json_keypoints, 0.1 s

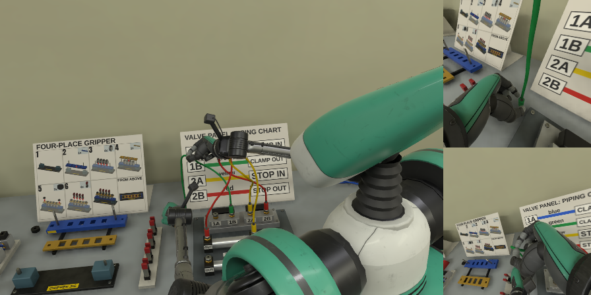R 648 32 1157, 53 66 -54, 78 -63 0, 0, tips 18 35 107, 19 51 108, 7 44 66, -10 42 59, -22 41 53. L 703 45 897, 29 -57 -76, -92 -39 -6, 12, tips 15 -28 124, 15 -67 126, 6 -43 74, -10 -40 66, -22 -39 59. Base. Camera -236 436 1673, 76 -46 -45, -54 -84 -6
{"right": {"points": [585.0, -46.5, 1221.2, 640.7, 38.7, 1156.9, 656.2, 26.1, 1156.8], "thumb": [18.0, 35.5, 107.1], "index": [19.3, 51.4, 108.0], "middle": [6.7, 44.3, 65.7], "ring": [-9.9, 41.6, 58.8], "little": [-21.7, 41.2, 53.3]}, "left": {"points": [667.6, 113.6, 989.1, 687.7, 38.3, 896.5, 717.3, 50.9, 898.3], "thumb": [15.0, -27.8, 124.4], "index": [15.4, -66.8, 125.9], "middle": [5.9, -43.1, 74.0], "ring": [-10.3, -40.2, 65.7], "little": [-21.6, -38.7, 59.3]}, "base": [0.0, 0.0, 0.000]}

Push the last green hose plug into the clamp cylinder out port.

{"right": {"points": [584.8, -46.8, 1220.6, 640.6, 38.7, 1156.8, 656.2, 26.1, 1156.7], "thumb": [18.0, 40.6, 104.3], "index": [20.0, 46.4, 105.6], "middle": [6.7, 44.3, 65.9], "ring": [-10.0, 41.6, 58.8], "little": [-21.0, 41.5, 52.9]}, "left": {"points": [669.6, 109.5, 982.7, 690.2, 34.4, 890.0, 719.4, 46.9, 891.8], "thumb": [14.9, -27.9, 124.4], "index": [15.3, -66.6, 125.9], "middle": [6.3, -43.3, 73.5], "ring": [-10.3, -40.2, 65.8], "little": [-21.3, -38.6, 59.3]}, "base": [-0.1, 0.0, 0.000]}
